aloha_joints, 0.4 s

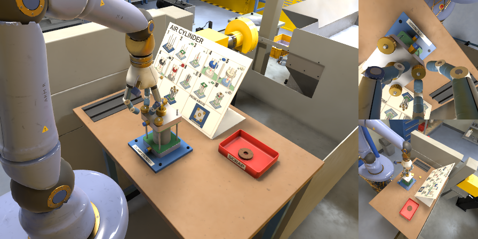R joints -6 4 11 117 -1 60 -82, 402 99 163, 0 0 -100, -15 99 0, 35, tips 0 -25 146, 22 13 146, -22 13 147. Torso joints 503. Base. Camera 1 -407 646, 57 52 -64, 69 -72 3
[-0.098, 0.066, 0.194, 2.036, -0.018, 1.039, -1.424, 0.24, 0.000, -0.025, 0.146, 0.022, 0.013, 0.146, -0.022, 0.013, 0.147, 0.503, 0.000, 0.000, 0.000]

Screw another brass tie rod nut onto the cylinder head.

[-0.098, 0.066, 0.194, 2.036, -0.018, 1.039, -1.423, 0.12, 0.000, -0.017, 0.145, 0.013, 0.007, 0.144, -0.012, 0.007, 0.144, 0.503, 0.000, 0.000, 0.000]
